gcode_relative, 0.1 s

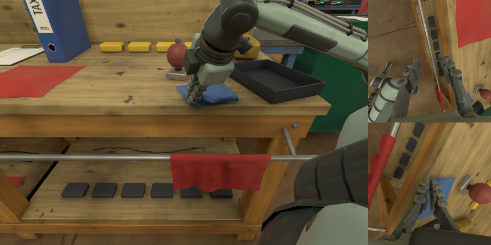R 412 -372 896, 52 -24 -82, 74 -34 57, 3. L 651 103 1047, 25 -24 -94, 66 -67 34, 44. Camera 130 -62 1107, 58 -58 -58, -70 -71 0

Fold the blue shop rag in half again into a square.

T1 G91 G1 X1.5 Y0.0 Z1.5 A0.0 B0.0 C0.0 S23.6
